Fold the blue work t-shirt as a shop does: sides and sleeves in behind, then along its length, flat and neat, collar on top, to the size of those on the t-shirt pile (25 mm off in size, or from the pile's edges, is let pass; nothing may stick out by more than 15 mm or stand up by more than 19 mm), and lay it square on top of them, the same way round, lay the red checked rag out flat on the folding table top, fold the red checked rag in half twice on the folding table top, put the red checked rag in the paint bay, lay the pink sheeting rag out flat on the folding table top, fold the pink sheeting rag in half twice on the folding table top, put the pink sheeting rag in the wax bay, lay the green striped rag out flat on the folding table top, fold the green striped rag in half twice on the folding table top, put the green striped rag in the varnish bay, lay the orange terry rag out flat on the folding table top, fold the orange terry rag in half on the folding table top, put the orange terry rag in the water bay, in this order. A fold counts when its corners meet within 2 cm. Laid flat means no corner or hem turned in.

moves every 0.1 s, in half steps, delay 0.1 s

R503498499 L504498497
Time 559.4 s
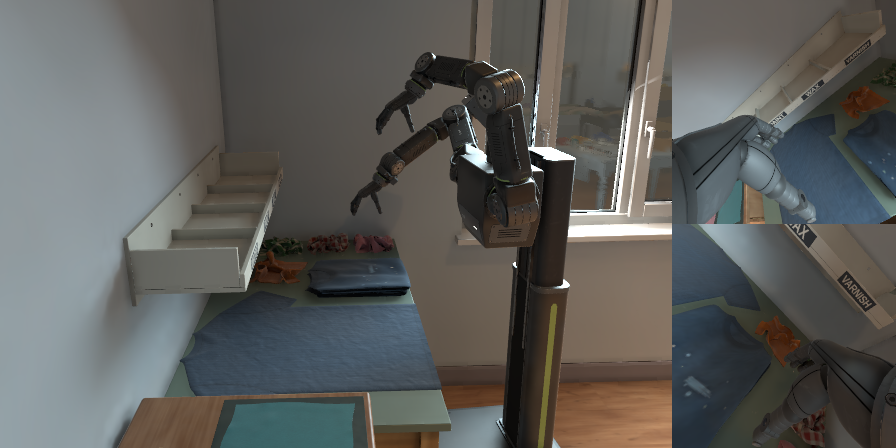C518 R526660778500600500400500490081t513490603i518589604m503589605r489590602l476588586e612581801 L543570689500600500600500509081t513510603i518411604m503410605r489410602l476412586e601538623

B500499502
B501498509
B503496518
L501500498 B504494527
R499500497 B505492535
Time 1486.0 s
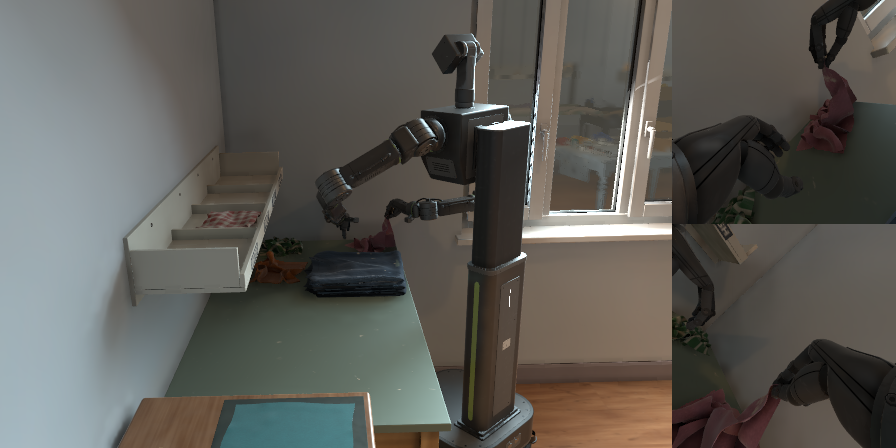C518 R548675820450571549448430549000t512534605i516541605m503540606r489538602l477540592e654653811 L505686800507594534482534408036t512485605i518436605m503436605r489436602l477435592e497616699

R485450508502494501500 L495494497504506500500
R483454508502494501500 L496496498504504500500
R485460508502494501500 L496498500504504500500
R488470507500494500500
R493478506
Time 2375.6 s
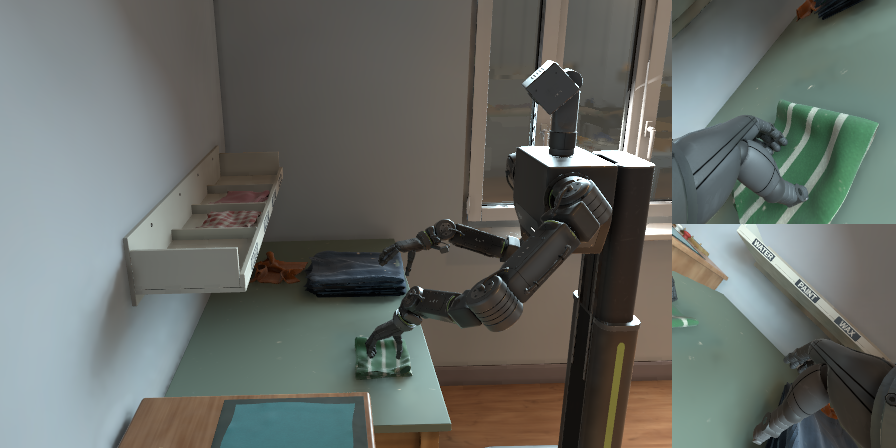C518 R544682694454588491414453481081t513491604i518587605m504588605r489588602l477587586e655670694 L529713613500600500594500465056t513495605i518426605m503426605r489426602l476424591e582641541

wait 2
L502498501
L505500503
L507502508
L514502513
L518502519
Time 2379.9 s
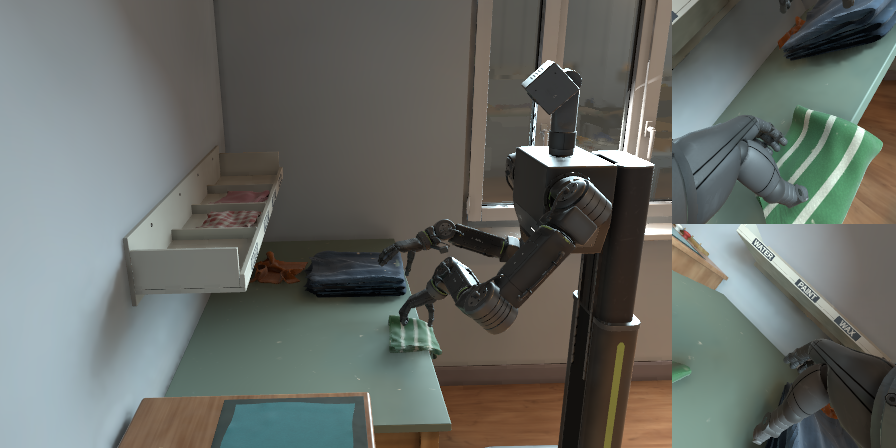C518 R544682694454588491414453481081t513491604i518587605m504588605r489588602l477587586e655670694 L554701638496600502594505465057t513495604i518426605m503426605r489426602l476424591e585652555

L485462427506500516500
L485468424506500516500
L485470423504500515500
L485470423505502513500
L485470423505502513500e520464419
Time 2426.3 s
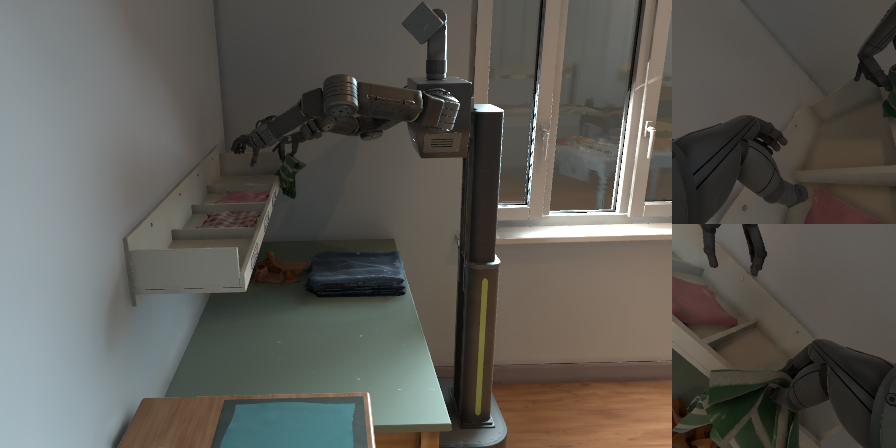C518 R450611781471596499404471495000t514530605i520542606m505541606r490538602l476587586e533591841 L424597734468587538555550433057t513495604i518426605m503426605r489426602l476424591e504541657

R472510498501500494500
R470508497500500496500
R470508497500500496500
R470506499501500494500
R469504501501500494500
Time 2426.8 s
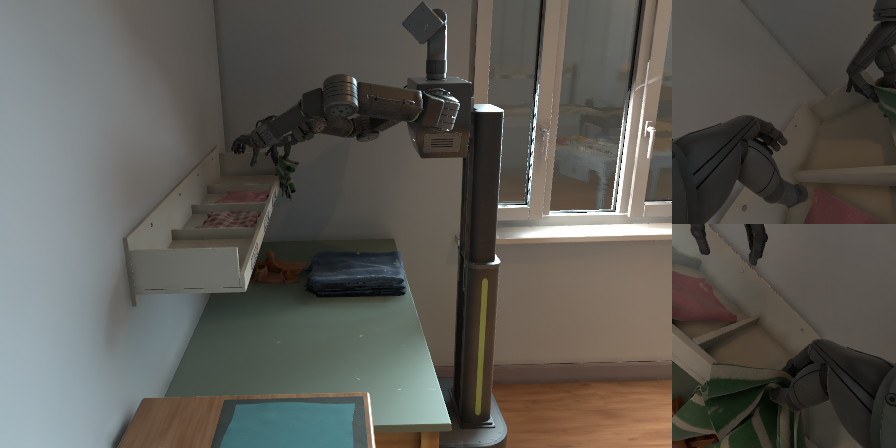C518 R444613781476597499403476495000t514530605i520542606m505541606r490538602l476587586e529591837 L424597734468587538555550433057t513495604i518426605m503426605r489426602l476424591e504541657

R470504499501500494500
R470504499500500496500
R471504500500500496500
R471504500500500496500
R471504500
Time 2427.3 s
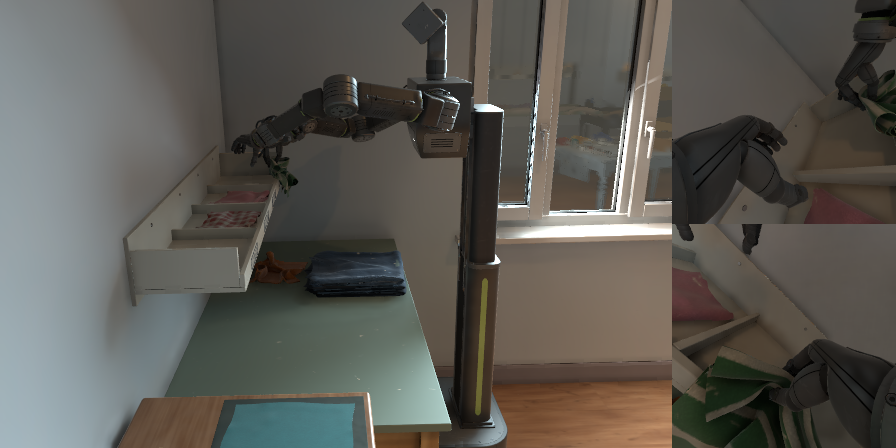C518 R438614781479598499402479495000t514530605i520542606m505541606r490538602l476587586e525590833 L424597734468587538555550433057t513495604i518426605m503426605r489426602l476424591e504541657

R470504499501500498500e476492480
R470504499501500498500
R469506501499500497500
R469506501499500497500
R471506502
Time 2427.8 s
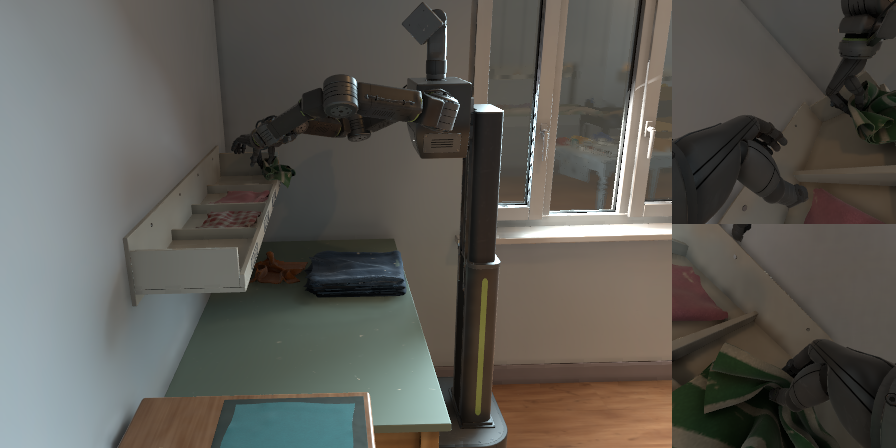C518 R431615781482598499402482495000t514530605i520542606m505541606r490538602l476587586e521589829 L424597734468587538555550433057t513495604i518426605m503426605r489426602l476424591e504541657

R473504501501500498500
R478502501
R483502499
R490502498
hold
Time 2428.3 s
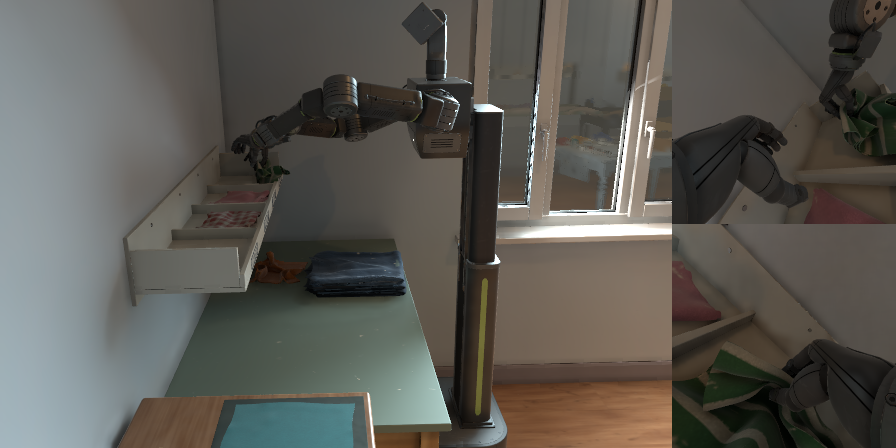C518 R426617781483599499402483495000t514530605i520542606m505541606r490538602l476587586e518589826 L424597734468587538555550433057t513495604i518426605m503426605r489426602l476424591e504541657

hold
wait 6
R500498500
R497500501
R491500500501502498500
R487502500
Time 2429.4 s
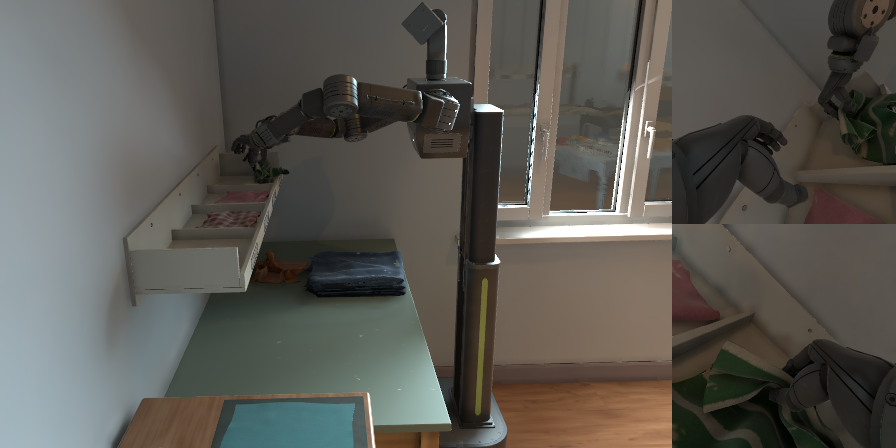C518 R425617782483599499402483495000t514530605i520542606m505541606r490538602l476587586e517589825 L424597734468587538555550433057t513495604i518426605m503426605r489426602l476424591e504541657

R482502500499502497500
R479502501499502497500
R479502503
R479504503501502498500
R479506503501502498500
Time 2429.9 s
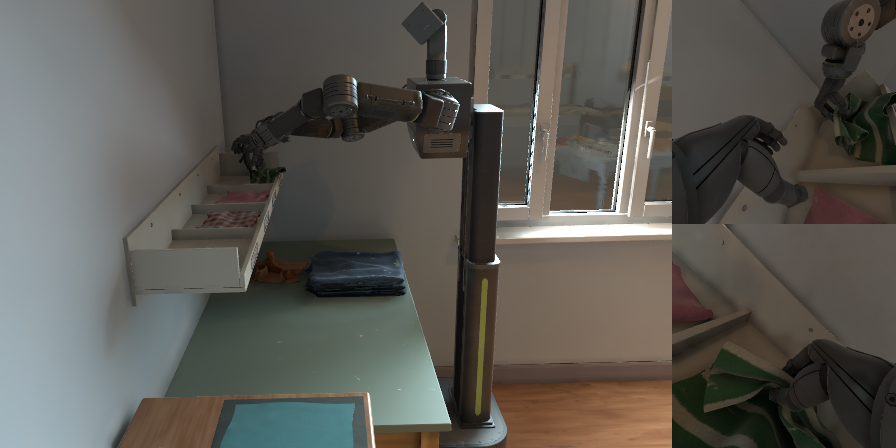C518 R420618782485599499401485496000t514530605i520542606m505541606r490538602l476587586e515587822 L424597734468587538555550433057t513495604i518426605m503426605r489426602l476424591e504541657

R479506501501502498500
R478506501501502498500
R479508501500502496500
R478508501500502496500
R479508501
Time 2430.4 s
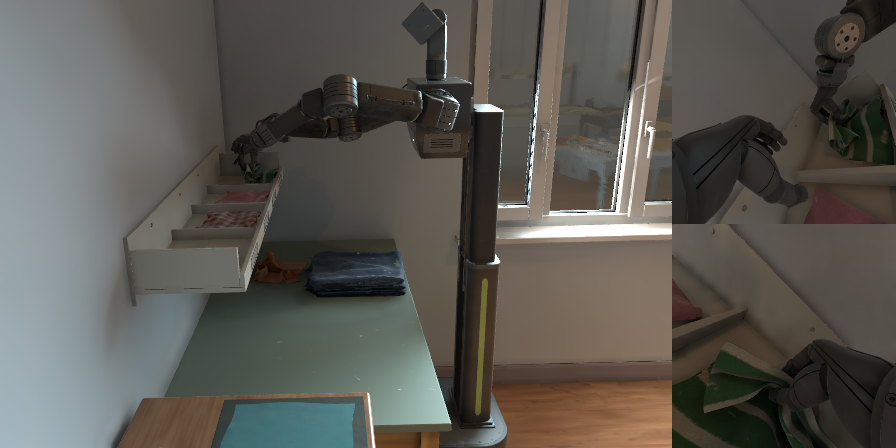C518 R415620783487599500401487497000t514530605i520542606m505541606r490538602l476587586e511586817 L424597734468587538555550433057t513495604i518426605m503426605r489426602l476424591e504541657

R478508501501502498500
R479510501501502498500
R479510501501502498500
R479510501501502498500
R480508500
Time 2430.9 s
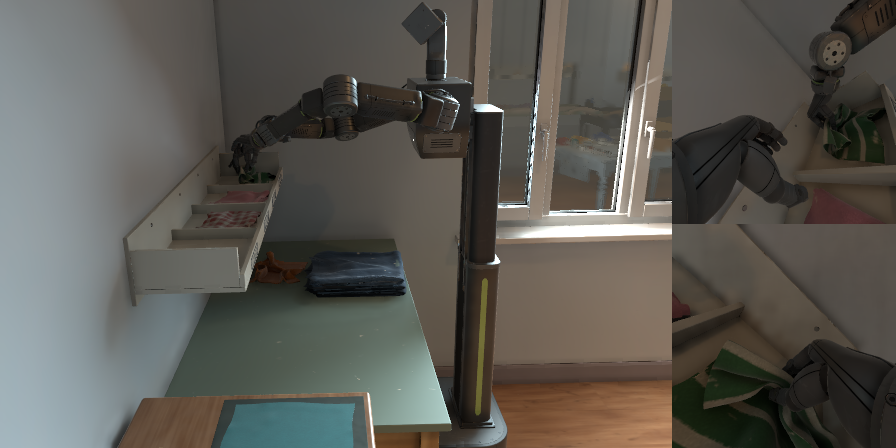C518 R410622783490599500401490499000t514530605i520542606m505541606r490538602l476587586e508584811 L424597734468587538555550433057t513495604i518426605m503426605r489426602l476424591e504541657

R482510500500502500500
R483508499
R485508500499504502500
R490506498
R494504499
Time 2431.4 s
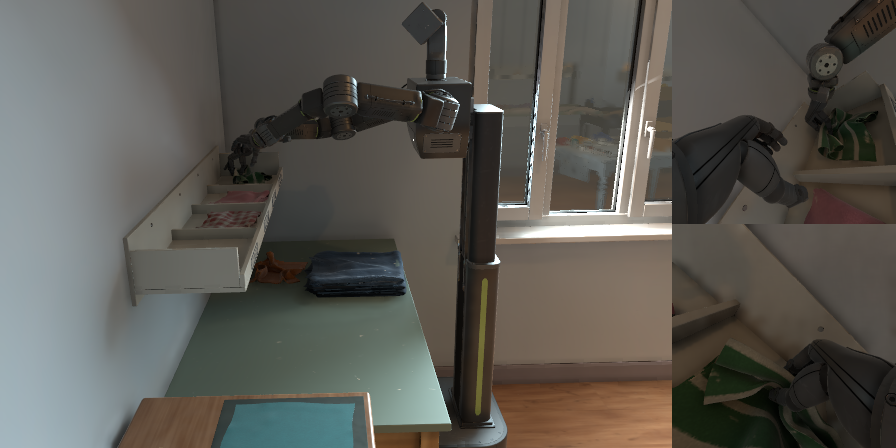C518 R406624783490599499401490501000t514530605i520543606m505541606r490538602l476587586e506582805 L424597734468587538555550433057t513495604i518426605m503426605r489426602l476424591e504541657

R498502499
R502500501502500501500
hold
hold
hold
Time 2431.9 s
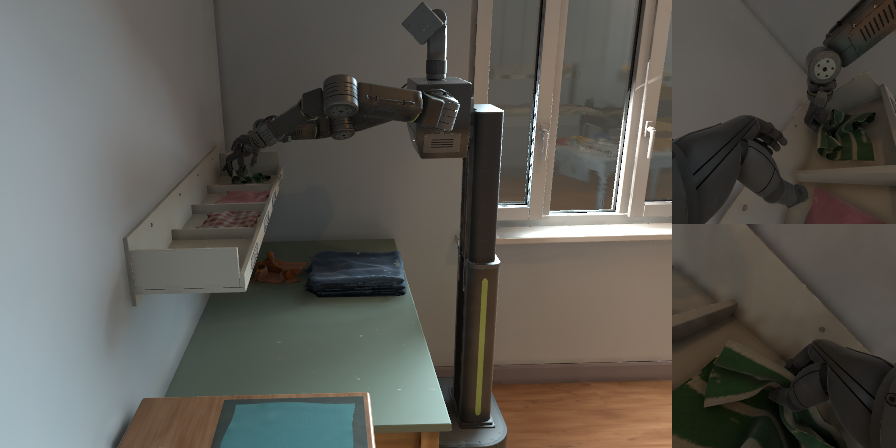C518 R405624783490599500401490501000t514530605i520543606m505541606r490538602l476587586e505582804 L424597734468587538555550433057t513495604i518426605m503426605r489426602l476424591e504541657

Rt501525489i496485493r500501500
Rt500518493i497492496m499498497r499505500l500494503
Rt499503498i498505500m499510500r499513501l499485506
Rt499492500i499509499m499513500r499518500l500476505
Rt499489500i499515500m500512499
Rt499488501i499513499m500510499r500506500l501489500
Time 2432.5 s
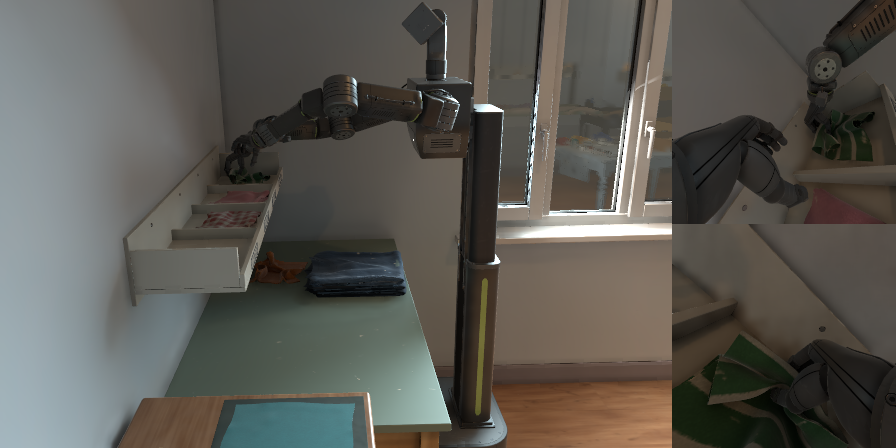C518 R405625783490599500401490501014t513526604i518551605m503553606r488554602l476565592e505582804 L424597734468587538555550433057t513495604i518426605m503426605r489426602l476424591e504541657

Rt500495500i500507500m500505499r501504500l501495499
Ri500501500m500503500
hold
Ri500499500
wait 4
R506498501
hold
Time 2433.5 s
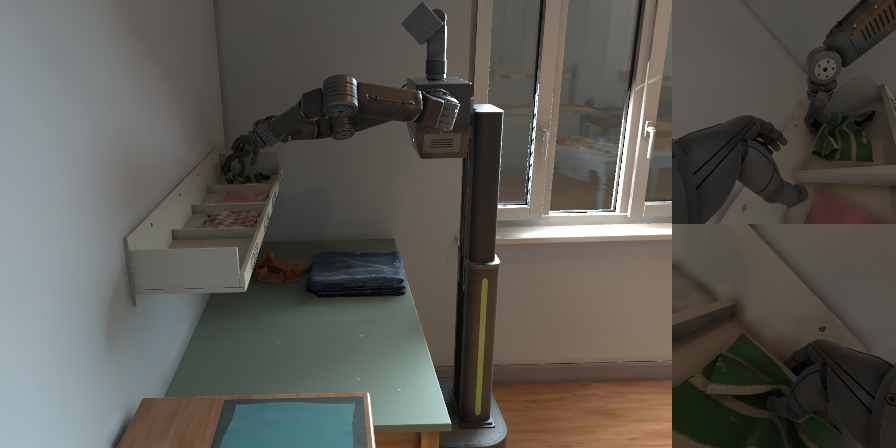C518 R405625783490599500401490501025t513521604i518558605m504558605r489558602l477560591e505582804 L424597734468587538555550433057t513495604i518426605m503426605r489426602l476424591e504541657

hold
hold
R503496499
R501494498499500502500
R496490498498500504500
R494488499499500506500
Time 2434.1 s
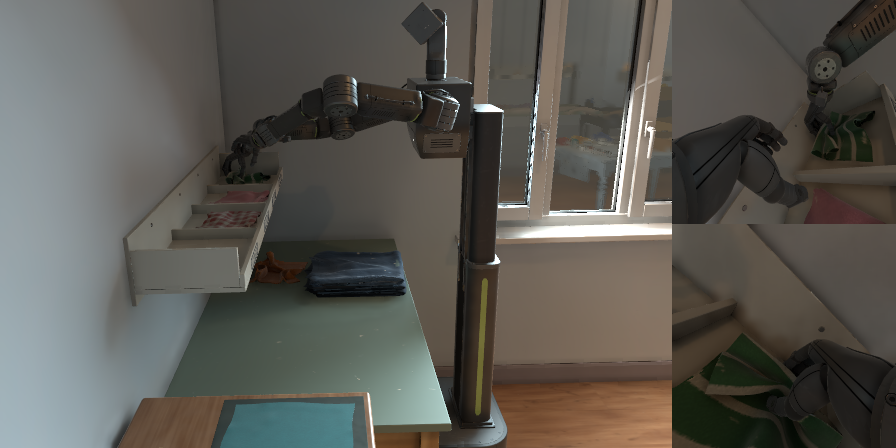C518 R405624783489599500401489501025t513521604i518558605m504558605r489558602l477560591e505582804 L424597734468587538555550433057t513495604i518426605m503426605r489426602l476424591e504541657

R489486499500500509500
R487484500501500512500
R485482500500500513500
R489480499500500513500
R496476500500500513500
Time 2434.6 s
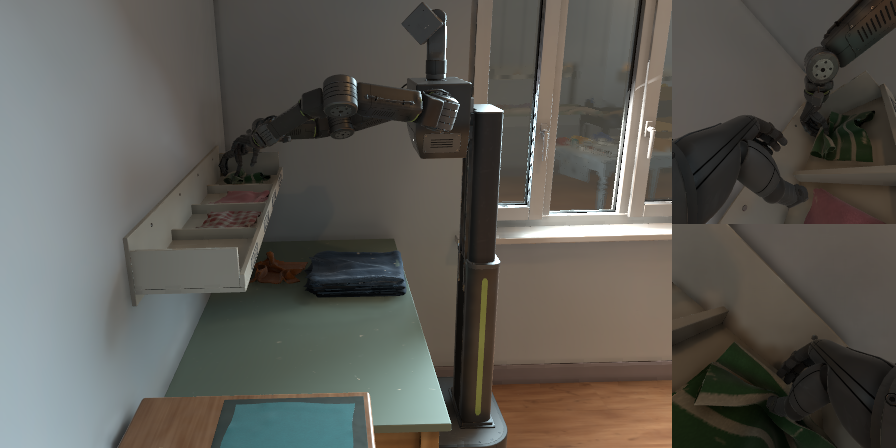C518 R401621783482598500402482501025t513521604i518558605m504558605r489558602l477560591e505581803 L424597734468587538555550433057t513495604i518426605m503426605r489426602l476424591e504541657

R502474501500500513500
R506472501501500512500
R509472500499500511500
R510470498500500509500
R512470497499500506500e503494517
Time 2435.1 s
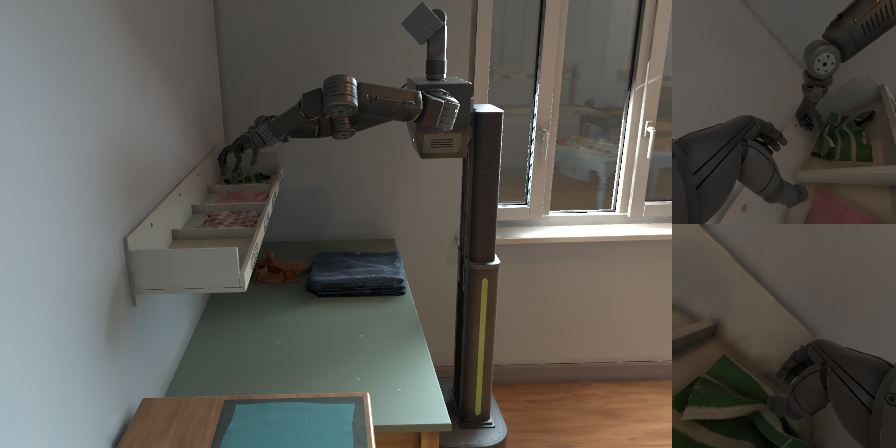C518 R401615783473596500404473501025t513521604i518558605m504558605r489558602l477560591e506582807 L424597734468587538555550433057t513495604i518426605m503426605r489426602l476424591e504541657

R514472498500500504500
R518472500500500504500
R520474500
R522478499
R522480499499500502500
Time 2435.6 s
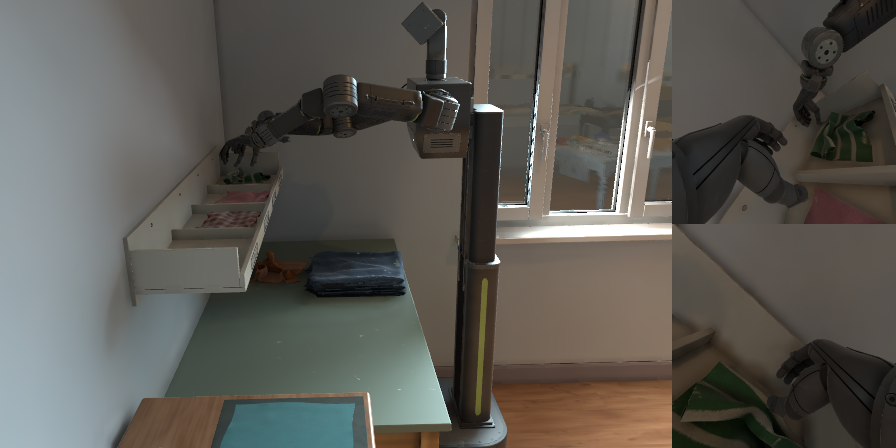C518 R404610783471596500404471501025t513521604i518558605m504558605r489558602l477560591e508582812 L424597734468587538555550433057t513495604i518426605m503426605r489426602l476424591e504541657

R522480499
R524482500
R527482499499500502500
R525486498
R523488498
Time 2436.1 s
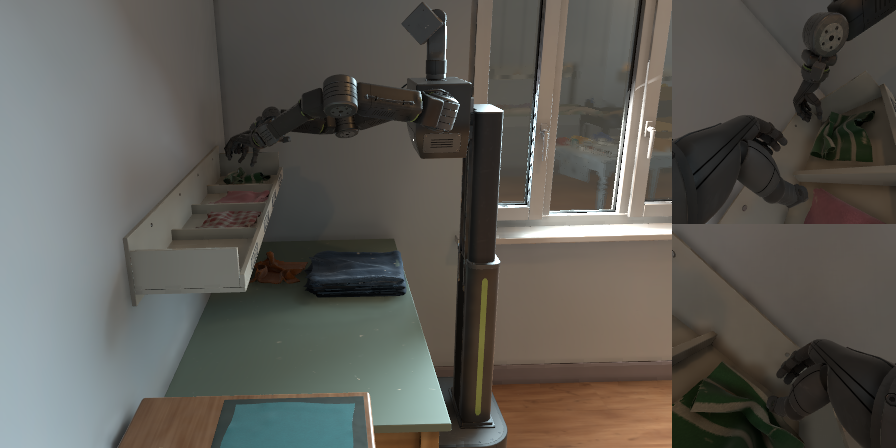C518 R408607783470595500405470501025t513521604i518558605m504558605r489558602l477560591e510583817 L424597734468587538555550433057t513495604i518426605m503426605r489426602l476424591e504541657

R519492498
R513494500
R509494500
hold
R504498500
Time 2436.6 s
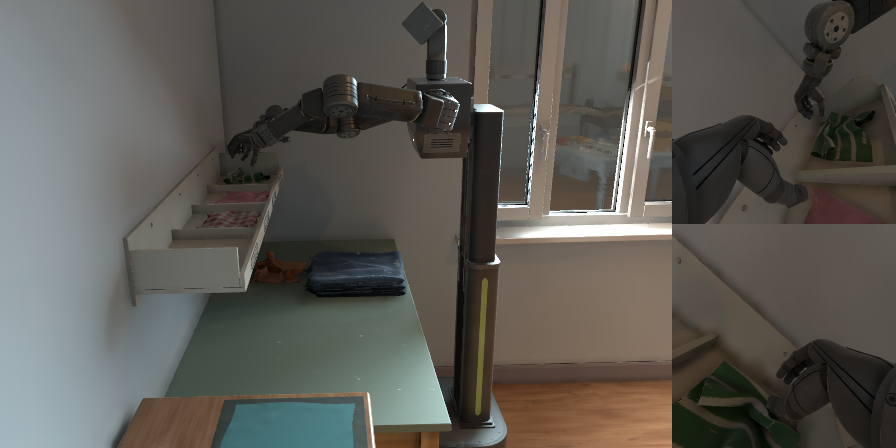C518 R410606783470595500405470501025t513521604i518558605m504558605r489558602l477560591e511584819 L424597734468587538555550433057t513495604i518426605m503426605r489426602l476424591e504541657

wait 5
R503498499
hold
hold
R504500495t500504500i500495500m500496500r500494500l500495500 L504498497
R505502494501500503500 L505498494
R510506489t500504500i500495500m500496500r500494500l500495500 L506496487
R512506484500500504500t500504500i500495500m500495500r500494500l500496500 L507496481
R516510479500500504500i500495500r500495500l500496500 L507496477
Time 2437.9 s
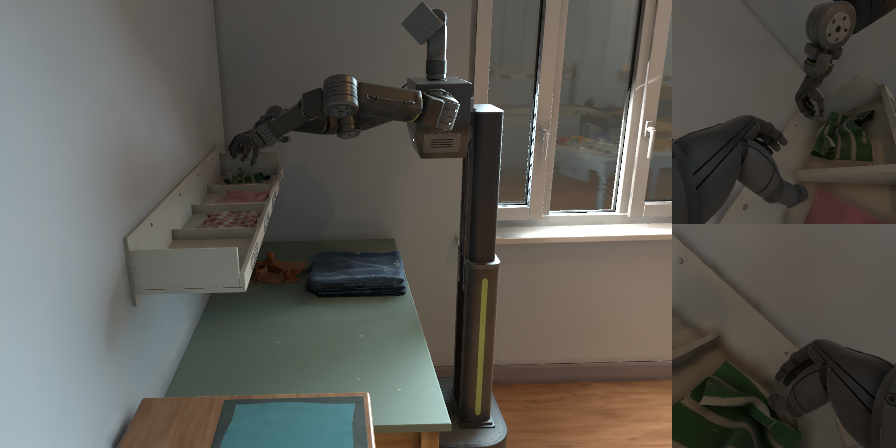C518 R410607782469595500405469501016t513524604i518553605m504554605r489552603l477555591e512585819 L424596733468587538555550433057t513495604i518426605m503426605r489426602l476424591e504541656

R517512477501498507500t500503500i500495500m500495500l500496500 L508498473
R518516475t500504500m500495500l500496500 L508496473
R518516475501500507500t500504500i500498500 L508496473
R516518475t500504500 L506496474
R515518476500500504500t500503499i500497499 L504496478
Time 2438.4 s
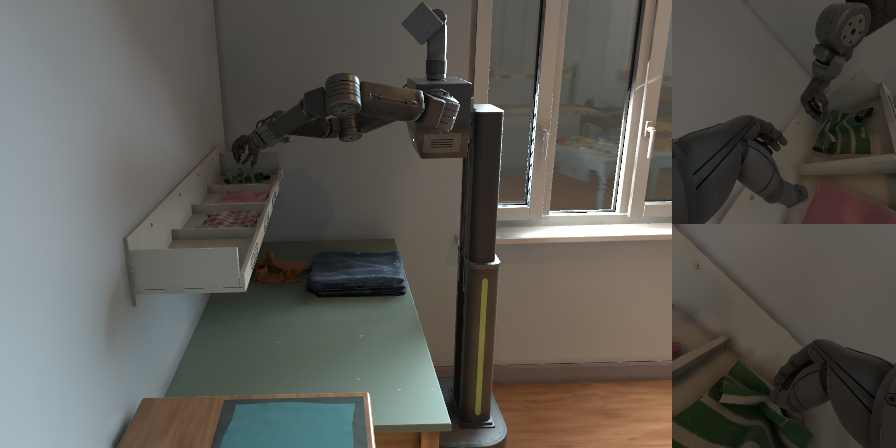C518 R413610777464593501407464500004t513530604i518547605m504547605r489547603l477549591e513589818 L425596727468587538555550433057t513495604i518426605m503426605r489426602l476424591e506540652

R515518478t500501500i500499500 L506496483502500501500
R514520480t500502499i500498499 L506498487
R514520480501500503500t500506498i500497499m500498499 L504498491
R514520480t500500501i500501500m499500500 L503498493
R516520481t500501500i499500500m500499500
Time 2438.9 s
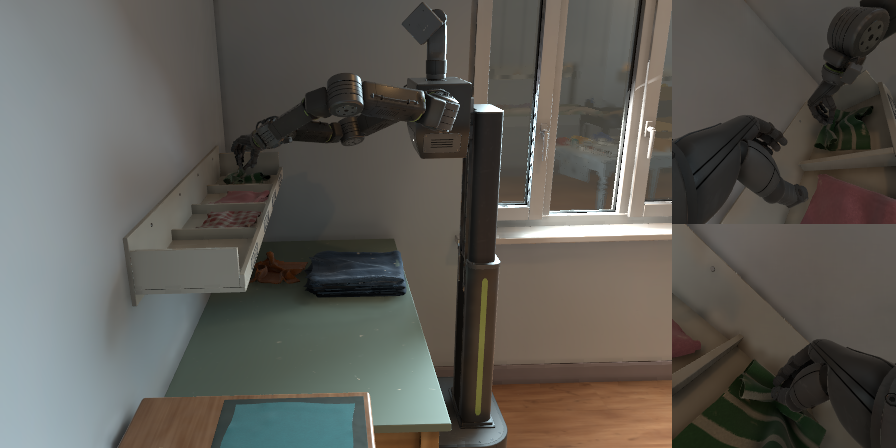C518 R415614773463593501407463500000t513534603i518544604m504546605r489547603l477549591e514592817 L426595724468586539555550433057t513495604i518426605m503426605r489426602l476424591e507540650

R516522481t500503499i500498499m500499500
R516522481t500499500i500501500m500501500
R516522481
R514524484i500502501
R511526485e502506492
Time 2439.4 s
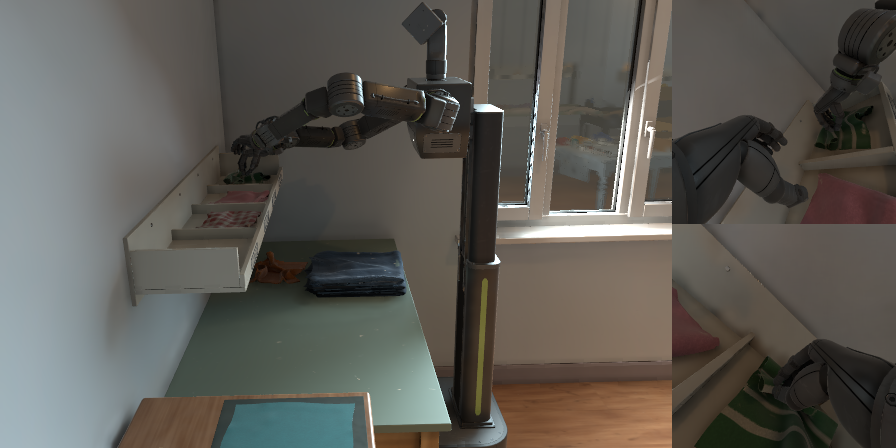C518 R418619768463593501407463500001t513533604i518546605m503547605r489547603l477549591e516595816 L426595724468586539555550433057t513495604i518426605m503426605r489426602l476424591e507540650

R504528491
R498528495
R493526497
R486522498
R478514499
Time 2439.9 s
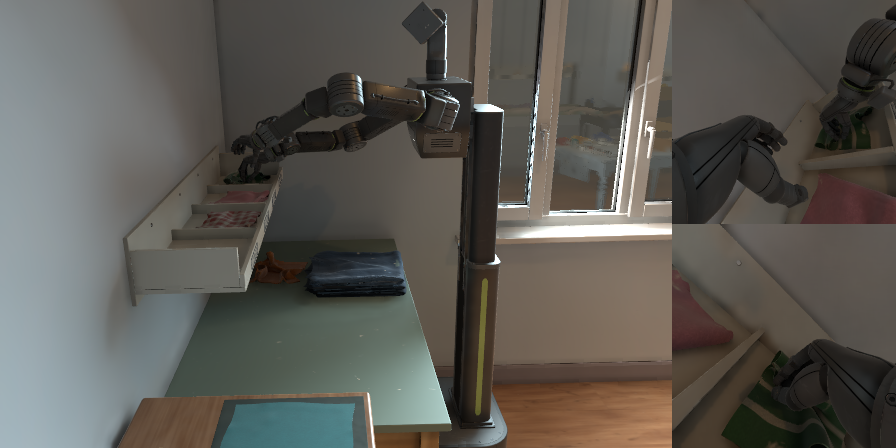C518 R418625767463593501407463500002t513532604i518547605m503547605r489547603l477549591e515596813 L426595724468586539555550433057t513495604i518426605m503426605r489426602l476424591e507540650

R476506500
R473500501
R474496499
R471496500
R471498500
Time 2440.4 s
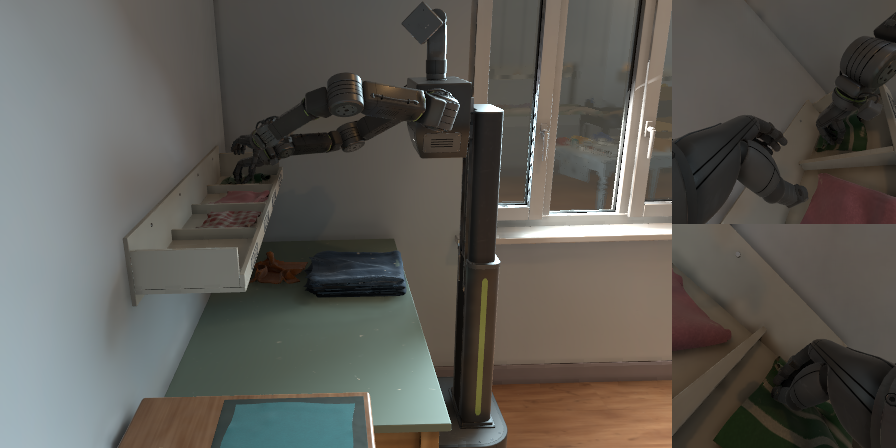C518 R411626767463593501407463500002t513532604i518547605m503547605r489547603l477549591e513594809 L426595724468586539555550433057t513495604i518426605m503426605r489426602l476424591e507540650

R470498499
R470498497
R470498497
R470496497
R471496500
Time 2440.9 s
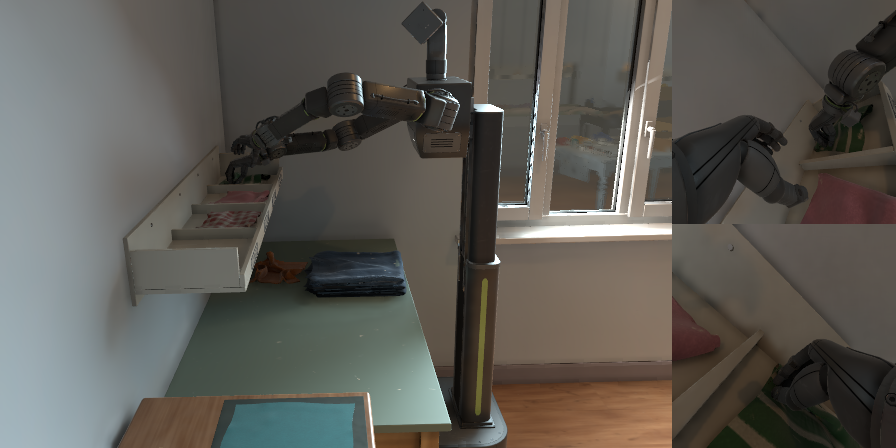C518 R405626766463593501407463500002t513532604i518547605m503547605r489547603l477549591e509591802 L426595724468586539555550433057t513495604i518426605m503426605r489426602l476424591e507540650

R472496498
R471494502
R473494501
R477488502
R485482504
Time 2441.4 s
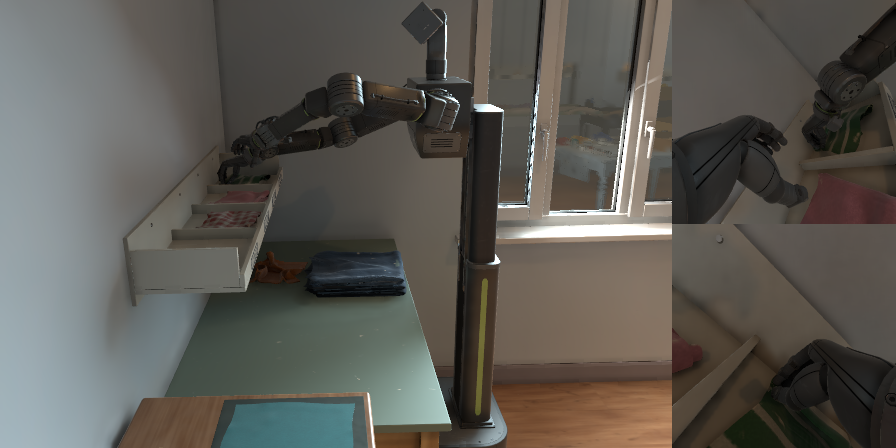C518 R398626766463593501407463500002t513532604i518547605m503547605r489547603l477549591e506587795 L426595724468586539555550433057t513495604i518426605m503426605r489426602l476424591e507540650

R495474502
R505472504
R511468505
R513468506
R516468508500498500500
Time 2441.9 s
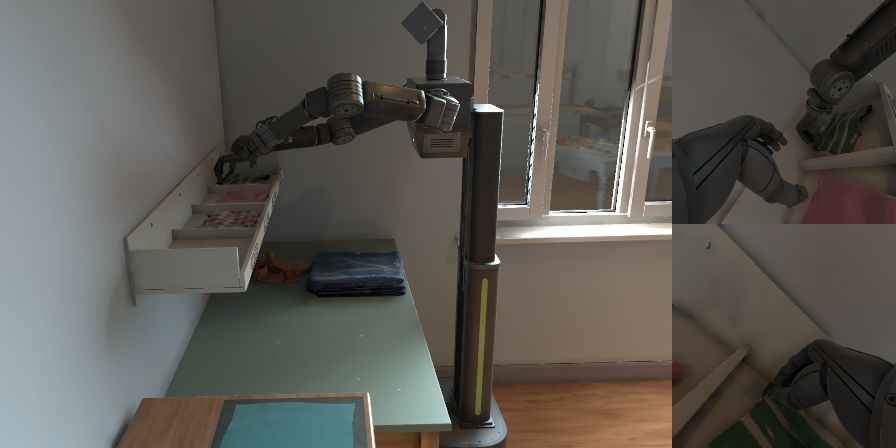C518 R397620767463593501407463500002t513532604i518547605m503547605r489547603l477549591e505585796 L426595724468586539555550433057t513495604i518426605m503426605r489426602l476424591e507540650

R518470508
R521472512500496500500
R523474513498494499500
R524476515498492499500e508496539
R525478516500492500500
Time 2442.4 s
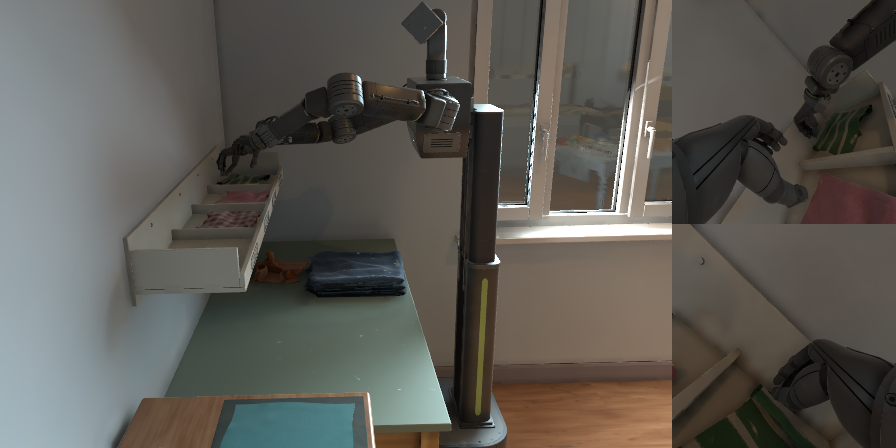C518 R400615769463593499407463497002t513532604i518547605m503547605r489547603l477549591e507585804 L426595724468586539555550433057t513495604i518426605m503426605r489426602l476424591e507540650

R527480517500492500500
R527482517500490500500
R527484517500490500500
R525486516500490500500
R525488516500490500500
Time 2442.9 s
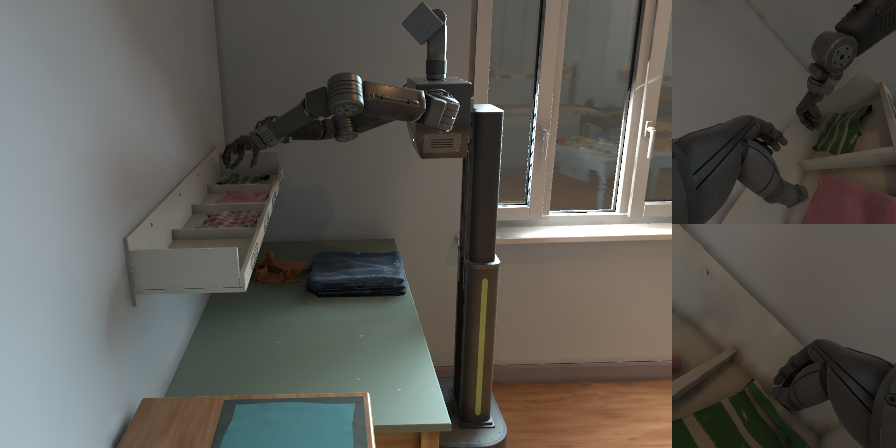C518 R405612772463593498408463492002t513532604i518547605m503547605r489547603l477549591e509586812 L426595724468586539555550433057t513495604i518426605m503426605r489426602l476424591e507540650

R523490513
R519492511498494499500
R514494507
R509496504500496500500
R506496501500498500500
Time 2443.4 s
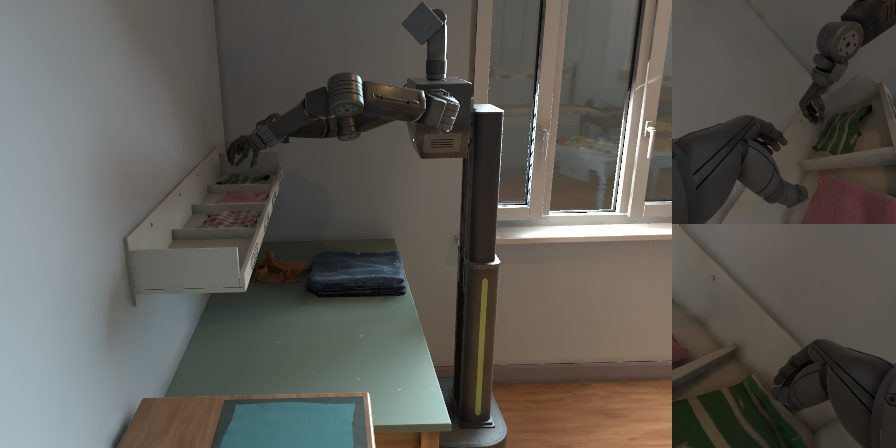C518 R408610775463593496408463488002t513532604i518547605m503547605r489547603l477549591e511586817 L426595724468586539555550433057t513495604i518426605m503426605r489426602l476424591e507540650

hold
hold
R507498499500502500500t500496501i500504500m500503501r500503500l500504500
R512500499500504500500t500490501i500509500m500509501r500507499l500507500
R518502500500506500500t500485500i500514500m500514500r500512500l500511501
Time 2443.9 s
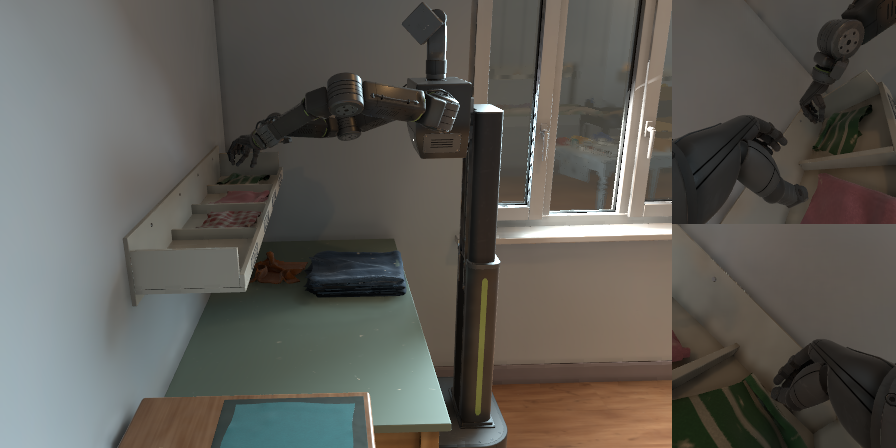C518 R409610775463593496408463488013t513527605i518552605m503552606r489552602l477553591e512586818 L426595724468586539555550433057t513495604i518426605m503426605r489426602l476424591e507540650

R525502498500510500500t500483500i500517500m500513500r500515500l500516501
R530504496500512500500t500482500i500518500m500514500r500518500l499519500
R533508496500514500500t500484500i500516500m500515500r500513500l500516499
R533512496500514500500m500513500r500512500
R533516496500514500500l501504499
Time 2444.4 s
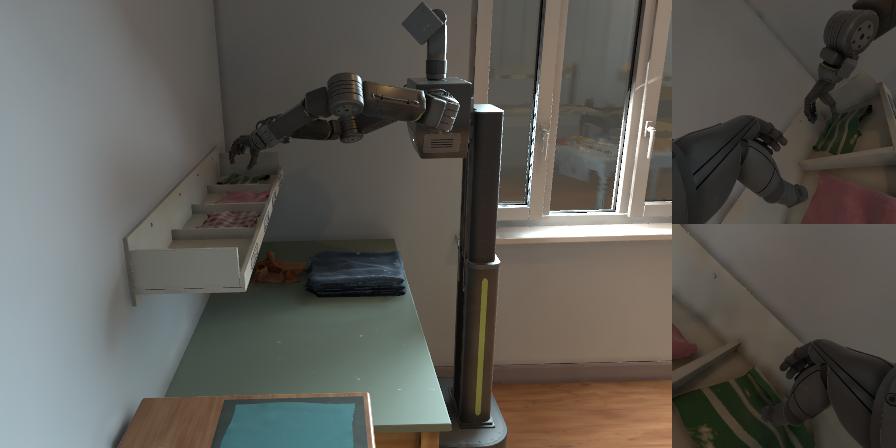C518 R414611774463593499407463496056t513505605i518574606m503572606r489572602l476576591e514589819 L426595724468586539555550433057t513495604i518426605m503426605r489426602l476424591e507540650

R530520496l501502499
R528524497500506500500
R521530497
R517530497
R512530497
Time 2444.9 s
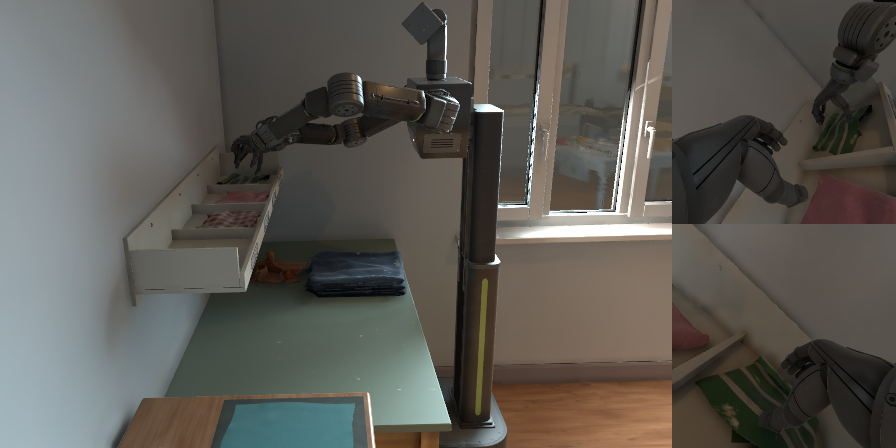C518 R419618774463593500407463500060t513503605i518576605m503576606r489576602l478575592e517593820 L426595724468586539555550433057t513495604i518426605m503426605r489426602l476424591e507540650

R510526498e504506497
R507522499
R504516500
hold
hold
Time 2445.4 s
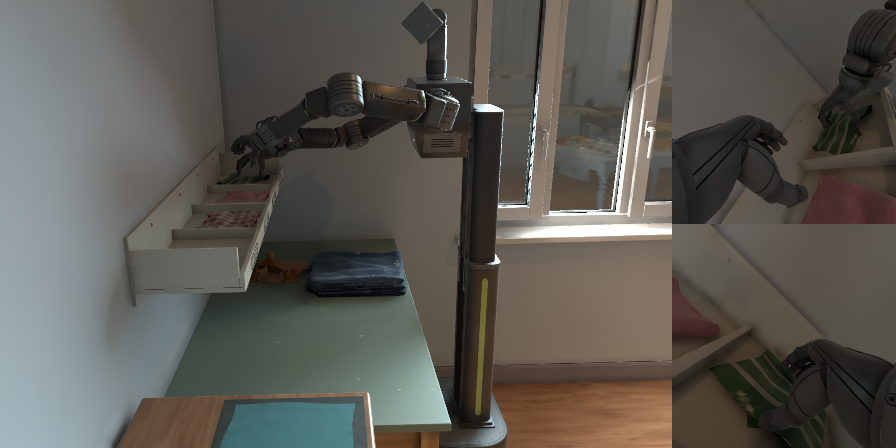C518 R420621773463593500407463500060t513503605i518576605m503576606r489576602l478575592e518595820 L426595724468586539555550433057t513495604i518426605m503426605r489426602l476424591e507540650

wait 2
R503500499
R503502499
R501506498
R501508498
R499508497
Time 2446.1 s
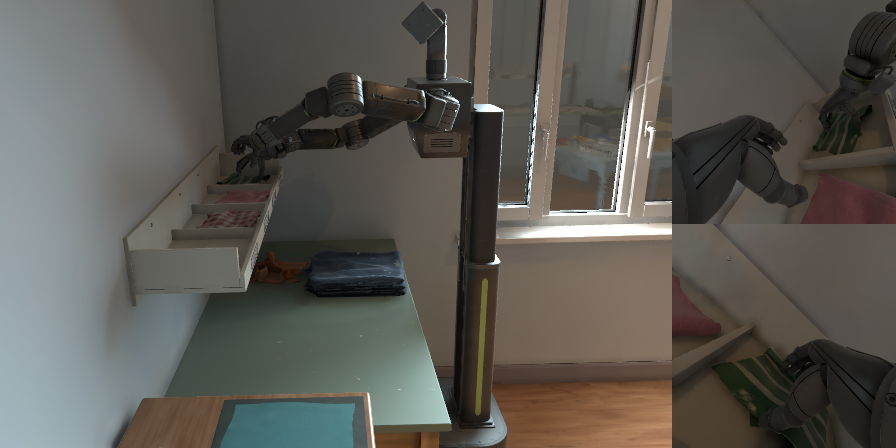C518 R420622773463593500407463500060t513503605i518576605m503576606r489576602l478575592e518595819 L426595724468586539555550433057t513495604i518426605m503426605r489426602l476424591e507540650

R499510497
R497510496498502499500
R499510497
R499506497
R501504498
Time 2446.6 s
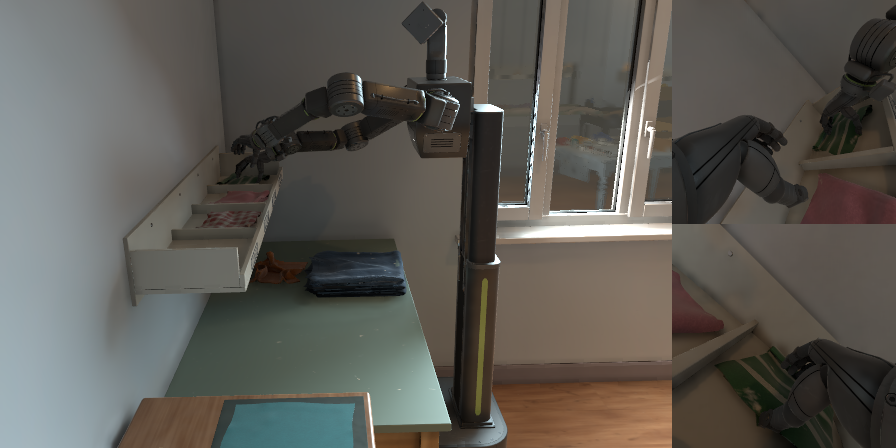C518 R419625773463593500407463501060t513503605i518576605m503576606r489576602l478575592e518596818 L426595724468586539555550433057t513495604i518426605m503426605r489426602l476424591e507540650

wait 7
R502502501
hold
Rt501499500
hold
hold
hold
R503500499
R504500497
R504500495
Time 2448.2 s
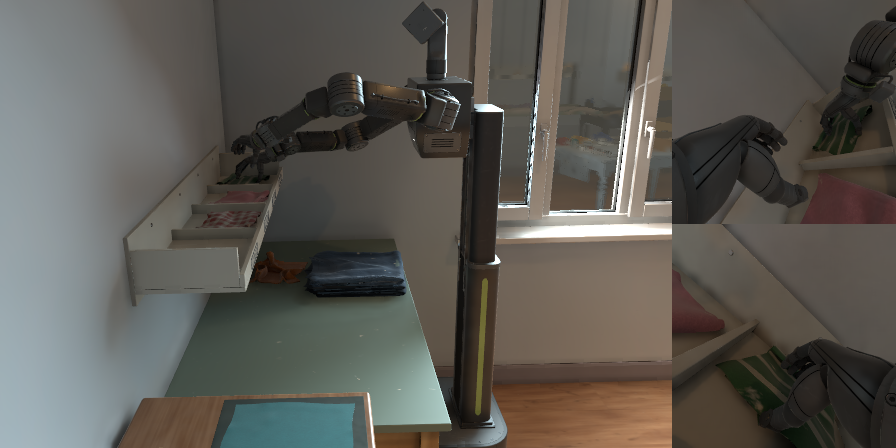C518 R419625772463593500407463501060t513503605i518576605m503576606r489576602l478575592e517596818 L426595724468586539555550433057t513495604i518426605m503426605r489426602l476424591e507540650

R505500494
R507500490
R509502486
R509500485t501498500
R508500484
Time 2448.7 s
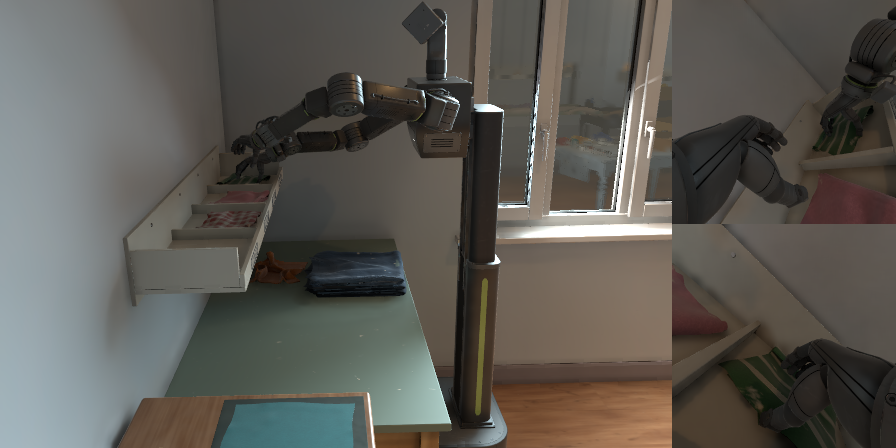C518 R420625771463593500407463501059t512504605i518576605m503576606r489576602l478575592e518597817 L426595724468586539555550433057t513495604i518426605m503426605r489426602l476424591e507540650

R506500483
R506502483
R504502482
R504500482
R504500482t502497500
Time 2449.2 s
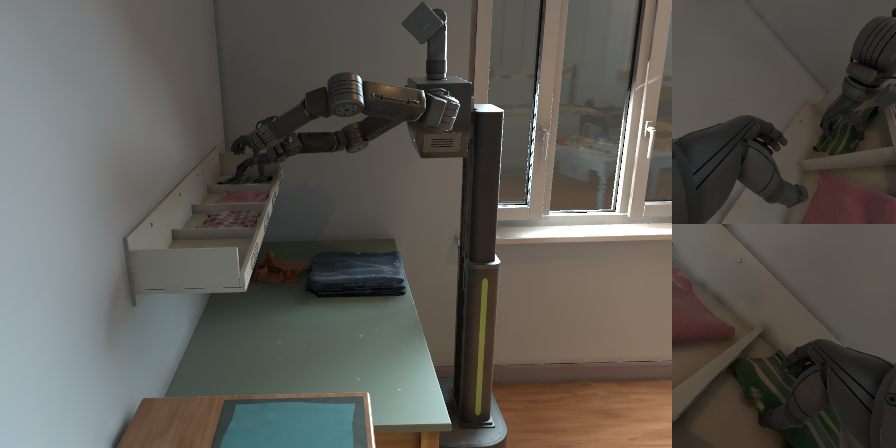C518 R420625767463593500407463501060t512504605i518576605m503576606r489576602l478575592e517597815 L426595724468586539555550433057t513495604i518426605m503426605r489426602l476424591e507540650

R503500484
R501502483
R501502483
R501500483
R500500485
